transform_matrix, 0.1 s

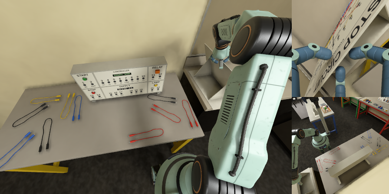R 552 -371 305, 2 -49 -87, -6 87 -49, 32, tips 0 -24 132, 21 12 133, -21 12 133. Base. Head -9 54. Camera 40 199 762, 58 -9 -81, -15 -99 0
matrix: -0.998 -0.059 0.024 0.552 -0.063 0.869 -0.490 -0.371 0.008 -0.490 -0.871 0.305; gripper: 0.032; thumb: 0.000 -0.024 0.132; index: 0.021 0.012 0.133; middle: -0.021 0.012 0.133
base: 0.000 0.000 0.000
head: -0.151 0.949

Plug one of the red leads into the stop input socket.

matrix: -0.998 -0.059 0.024 0.552 -0.063 0.870 -0.490 -0.363 0.009 -0.490 -0.871 0.319; gripper: 0.033
head: -0.148 0.948
